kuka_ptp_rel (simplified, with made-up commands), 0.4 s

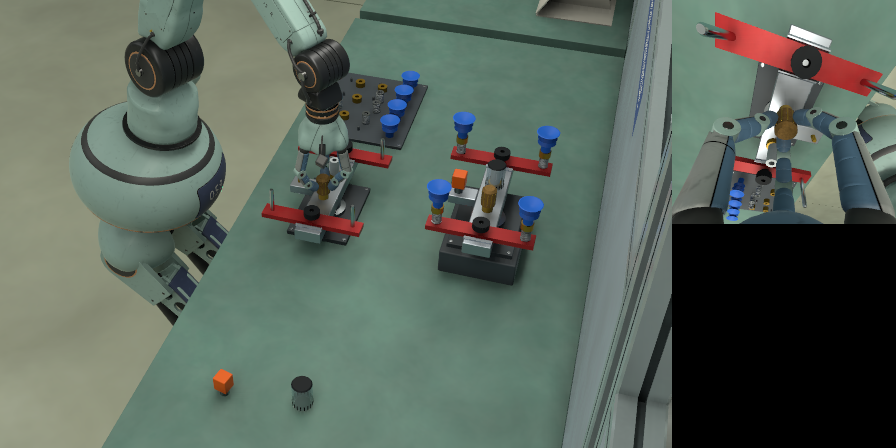R joints 24 6 118 5 47 167, 348 -152 108, 0 0 -100, -97 24 0, 21, tips 0 -16 146, 17 10 146, -16 9 146. Torso joints 230. Base. Camera 780 -1466 1230, -22 71 -66, 96 29 -1

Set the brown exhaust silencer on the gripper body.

PTP_REL {A1 -0.08, A2 0.06, A3 -0.05, A4 0.09, A5 -0.02, A6 -10.98}
GRIP(36.7)
SET_thumb({thumb_x 0.0, thumb_y -11.6, thumb_z 1.5})
SET_index({index_x 10.2, index_y 5.2, index_z 1.8})
SET_middle({middle_x -8.8, middle_y 5.3, middle_z 1.8})
